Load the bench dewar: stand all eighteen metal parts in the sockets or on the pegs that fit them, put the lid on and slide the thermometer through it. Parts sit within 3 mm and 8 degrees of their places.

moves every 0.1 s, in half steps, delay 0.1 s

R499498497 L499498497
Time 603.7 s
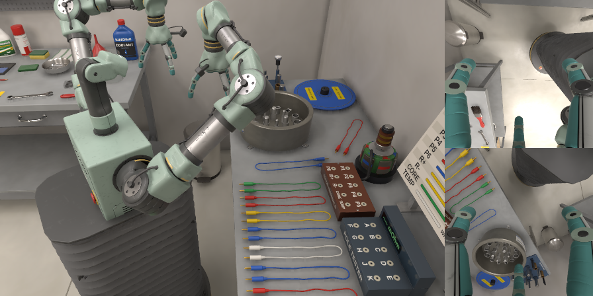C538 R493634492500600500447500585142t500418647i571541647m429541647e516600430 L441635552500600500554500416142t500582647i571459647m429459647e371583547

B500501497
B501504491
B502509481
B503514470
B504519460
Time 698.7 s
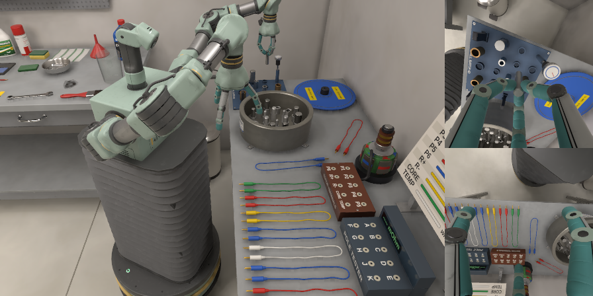C538 R505634464500600500545500589142t500418647i571541647m429541647e464600412 L553663640500600501565500576009t500512645i511494645m489494645e486626634

L506496368498540499500
L507498366498542499500
L507498366498542499500
L506496368498540499500
L505494370498540499500e551494472
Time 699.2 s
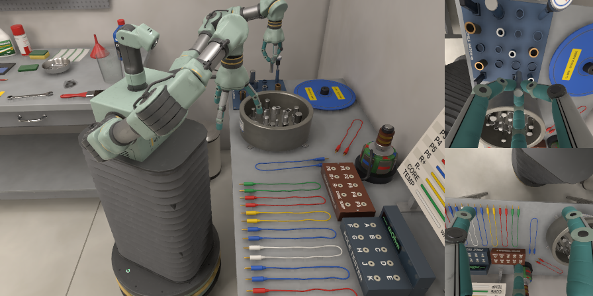C538 R505634464499600500545500589142t500418647i571541647m429541647e464600413 L555663614500600501583499556009t500512645i511494645m489494645e491626632

L503496369498538499500
L503496369498534499500
L502498367498530499500
L502500368498524499500
L499516380
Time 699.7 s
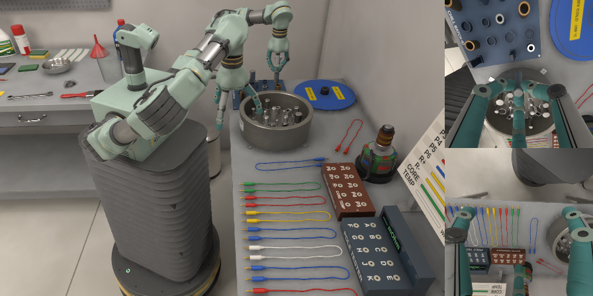C538 R505634464499600500545500589142t500418647i571541647m429541647e464600413 L557663588500600501594500533009t500512645i511494645m489494645e500622625

L501534400
L500554430
L503564458
L501564479e521538501
L499556491498500499500
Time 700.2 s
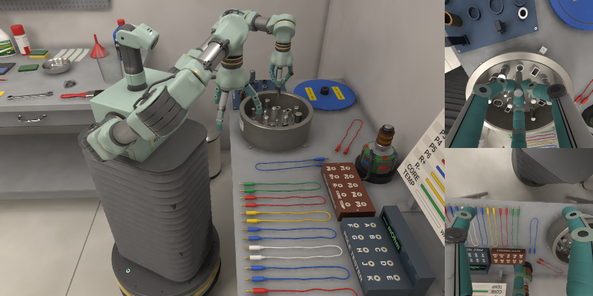C538 R505634464499600500545500589142t500418647i571541647m429541647e464600413 L557670569500600501596500527009t500512645i511494645m489494645e508621619

L497542497
L496528499
Li471515477m529515477
L497506501
hold
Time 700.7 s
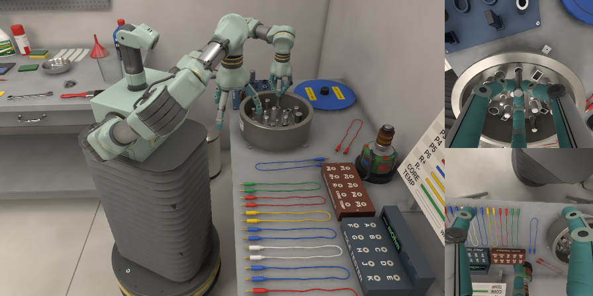C538 R505634464499600500545500589142t500418647i571541647m429541647e464600413 L558679568500600500596500527009t500512645i511494645m489494645e510626620

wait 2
L496496499
hold
L496498499
L498502499499500502500
L498504499
L498506499
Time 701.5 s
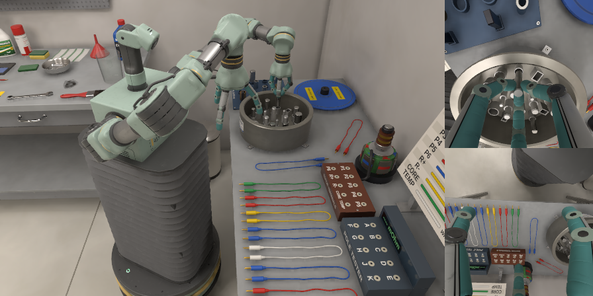C538 R505634464499600500545500589142t500418647i571541647m429541647e464600413 L558680568500600500596500527009t500512645i511493645m489494645e510627620

L498504499
L498504499
L497506501
L497506501
L497508501
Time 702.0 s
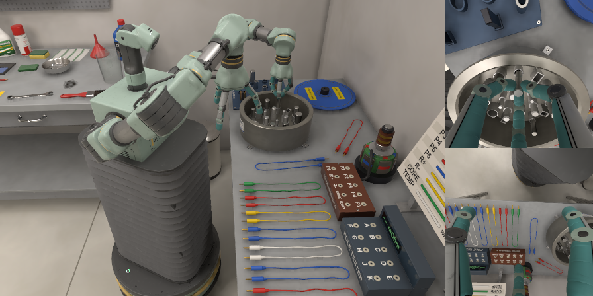C538 R505634464499600500545500589142t500418647i571541647m429541647e464600413 L558681568499600500596501527009t500512645i511493645m489494645e510627620

L497510501
L497514501
L496516500
L496516500
L496514499
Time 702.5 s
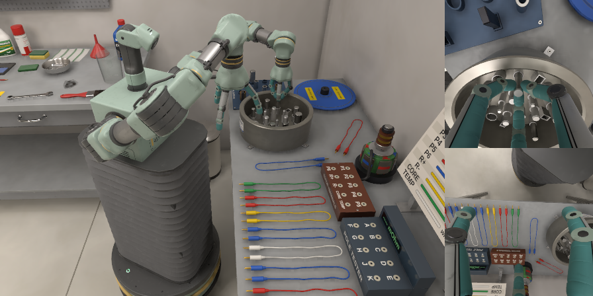C538 R505634464499600500545500589142t500418647i571541647m429541647e464600413 L558685569499600500596501527009t500512645i511493645m489494645e510629620

L498512499
L499510497
L496508499
L496506499
hold
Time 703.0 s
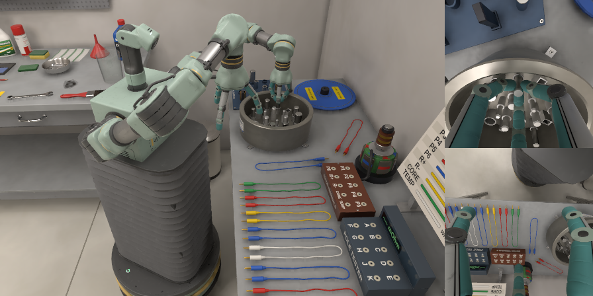C538 R505634464499600500545500589142t500418647i571541647m429541647e464600413 L558688569499600500596501527009t500512645i511493645m489494645e511630621

L498500499
hold
hold
hold
Lt500484491i477512484m523512484
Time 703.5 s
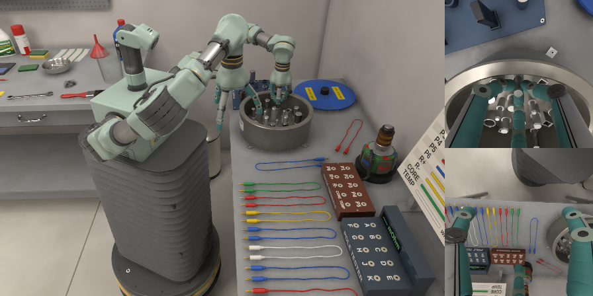C538 R505634464499600500545500589142t500418647i571541647m429541647e464600413 L558689569499600500596501527009t500512645i511493645m489494645e511631621

L496496499t500494498i491504496m508504496
Lt500501500i501500500m499500500
Lt500502500i502499500m499499500
Lt500503499i502499499m498499499
Lt500503499i503498499m497498499
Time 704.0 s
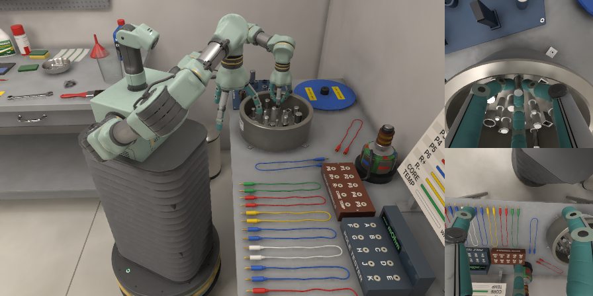C538 R505634464499600500545500589142t500418647i571541647m429541647e464600413 L558689569499600500596501527015t500514646i514492646m487492646e511631621

hold
Lt500502500i502499500
Lt500503501i502499501m498499501
Lt500503501m498499501
Lt500503501i502499501m498499501
Lt500502501
Li501499501m499499501
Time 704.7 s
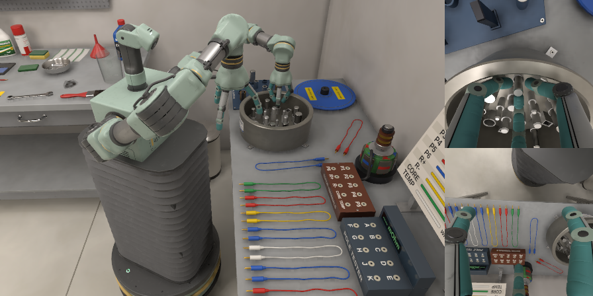C538 R505634464499600500545500589142t500418647i571541647m429541647e464600413 L558689568499600500596501527024t500520646i517490646m483490646e511630621

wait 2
L497488501
L497474501
L497454501
L494438504
L489428524e485482505
L484428549
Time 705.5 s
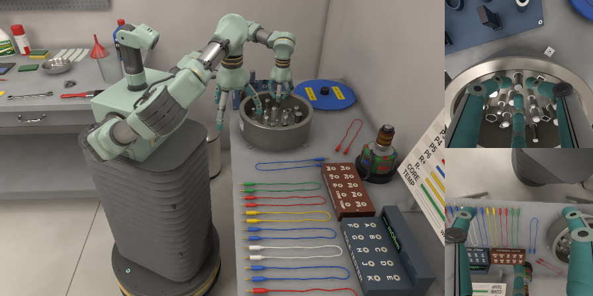C538 R505634464499600500545500589142t500418647i571541647m429541647e464600413 L558684569499600500596501527027t500521646i518489647m482489647e510628620

L476444583
L473466603t500504500i504498500m496498500
L472484600t500507500i506497500m494497500e460558545
L475494585
L477498568
